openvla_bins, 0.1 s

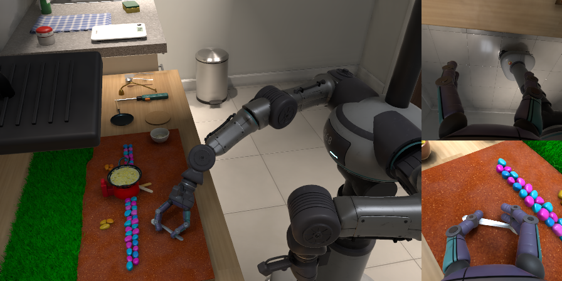R -95 194 822, -42 89 -18, -90 -38 22, 23, tips 0 -17 96, 8 17 97, -8 17 97. L 134 239 598, 0 82 58, -20 -57 80, 83, tips 0 50 96, 8 -49 97, -8 -49 97. Camera 646, 0 -82 -58

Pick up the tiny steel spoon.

129 126 130 130 124 123 74 128 128 128 128 128 128 128 128 128 128 128 128 128 128 128 255 128 128 128 128 128 128 128 128 128
